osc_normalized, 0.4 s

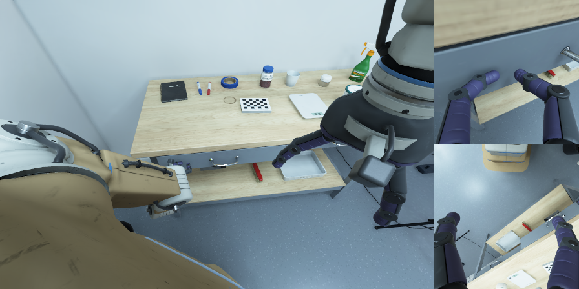R 284 12 528, 0 0 -100, 0 100 0, 126, tips 0 -74 146, 0 74 147. L 390 497 63, 84 31 -44, 38 -92 7, 20, tips 0 19 146, 0 -18 146. Camera 77 51 767, 53 42 -73, 62 -79 0

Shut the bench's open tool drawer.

[0.000, 0.000, 0.000, 0.000, 0.000, 0.000, -1.00, 0.000, 0.000, 0.000, 0.000, 0.000, 0.000, 0.105, 0.108, -0.002, 0.138, -0.125, -0.019, 0.62, 0.000, 0.000, 0.000, 0.000, 0.000, 0.000]
